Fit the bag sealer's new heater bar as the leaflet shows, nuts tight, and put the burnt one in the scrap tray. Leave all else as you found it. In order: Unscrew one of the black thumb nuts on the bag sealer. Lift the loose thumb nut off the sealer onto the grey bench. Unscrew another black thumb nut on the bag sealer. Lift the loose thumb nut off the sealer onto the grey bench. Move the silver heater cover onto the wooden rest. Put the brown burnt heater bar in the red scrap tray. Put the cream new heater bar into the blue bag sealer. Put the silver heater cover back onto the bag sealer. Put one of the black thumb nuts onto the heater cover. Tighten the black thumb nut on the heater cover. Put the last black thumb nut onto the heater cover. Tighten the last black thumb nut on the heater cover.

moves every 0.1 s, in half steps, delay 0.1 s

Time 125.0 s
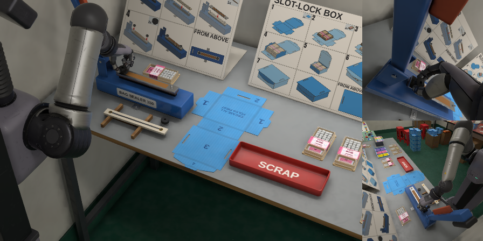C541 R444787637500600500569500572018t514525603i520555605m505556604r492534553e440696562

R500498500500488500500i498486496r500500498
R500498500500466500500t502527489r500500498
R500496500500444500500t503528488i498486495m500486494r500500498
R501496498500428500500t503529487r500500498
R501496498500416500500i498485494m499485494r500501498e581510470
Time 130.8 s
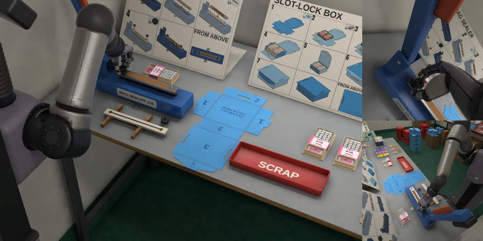C541 R445787637500600499542501591033t513516605i520562605m505562605r492534555e442695559

R498500499500548500500
hold
R498500499
hold
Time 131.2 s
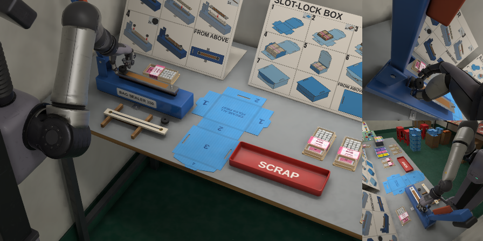C541 R445787637500600500569500573033t513516605i520562605m505562605r492534555e435695562

hold
Rt500505500i500495500m500495500
Rt500509500i500491500m500491500
Rt501511498i499495499m500495499r500500499
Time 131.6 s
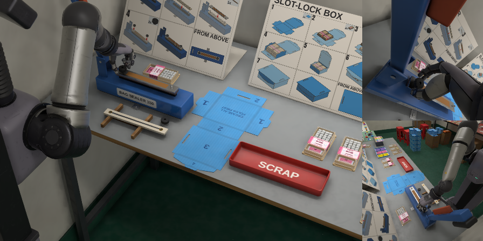C541 R445787637500600500569500572029t513518605i520560605m505560605r492534555e435695562

Rt500503500i500497500m500497500r500501500
Rt500505499i500497500m500497499
Rt502519494i499490497m499489496r500500499
Rt504532486i498483494m499483492r500500497
Rt504536482i497482493m499481491
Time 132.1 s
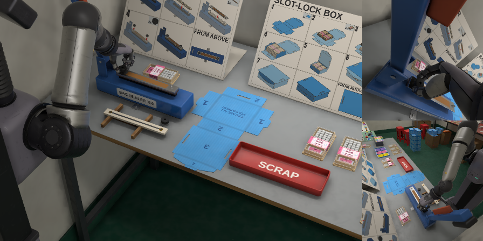C541 R445787637500600500569500572018t513524604i520554605m505555605r492534555e435695562

Ri497482493
Rt504535482r500500498
R500498500500496500500r500500498
R500498500500476500500r500500498
R500498500500454500500
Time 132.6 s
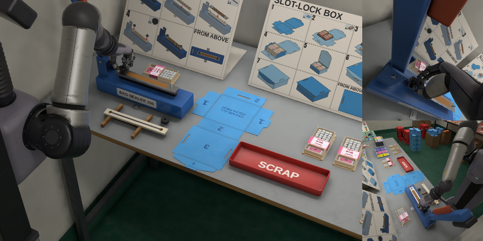C541 R444787637500600500568500573017t513525604i519554605m503554605r492534551e435695562

R501498498501432498500t503535482r500500498e555496478
R501498498500420500500
R500498500500410500500
R498498499500404500500r500501498
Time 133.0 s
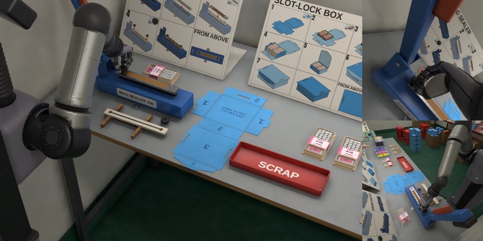C541 R444787637500600500537500593017t514525604i519554605m503554605r492534549e442695559

R497498501500402500500e670586460
R499498502502402501500
R501498503502402501500
R501496503502400501500
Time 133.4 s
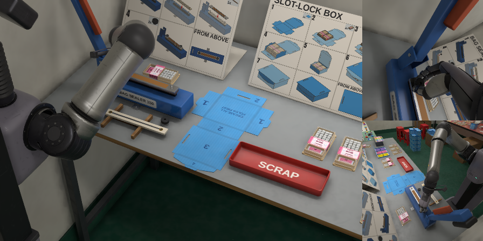C541 R444787637500600499483501598017t513524604i519553605m503554605r492535547e467705553

R501496503500394500500
R499496502500390500500t502535482r500501500
R499496502501386503500
R497496501501386503500t500534483m501484493
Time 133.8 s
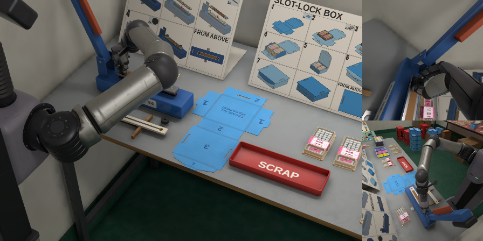C541 R445787637501600499430502572017t514524604i519554605m503553604r492536547e481727552

R497496501501390503500e459560567
R496496500501394503500
R496496500499400502500t499533484i498482493m501484492
R496496500499404502500t499532484i498483493
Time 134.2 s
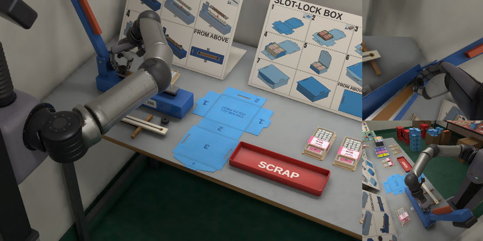C541 R445787636500600500401500511017t513525604i519554605m503554605r492536547e473739564

R495496502500412500500t500531485m501485492
R495496502500420500500t501530486i498484494m501484493
R495496502500440500500
R493496501498464499500
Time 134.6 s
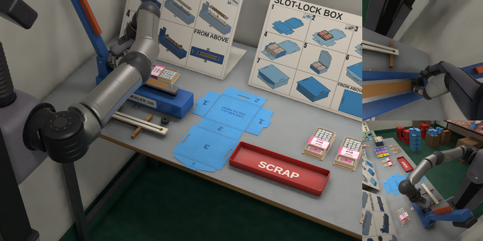C541 R445787636499600500405500469017t511525604i519554605m505555606r492536547e462741573

hold
hold
Rt502529487i498485494m499484492
hold
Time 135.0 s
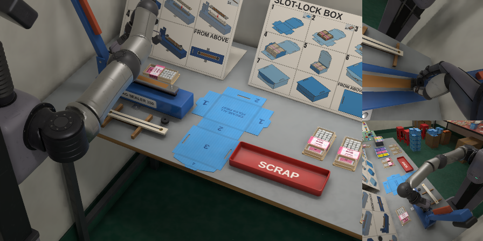C541 R445787636499600500409499459017t510525604i520553605m505555606r492536547e454742577

Rt501521492i499489496m499489495
Rt500506498i499497499m500497499
Rt500499500i499501500m500501500
Rt500498500i499503500m501502500
Rt500497500i499504500m500503500
Rt500496500i500504500m500504500
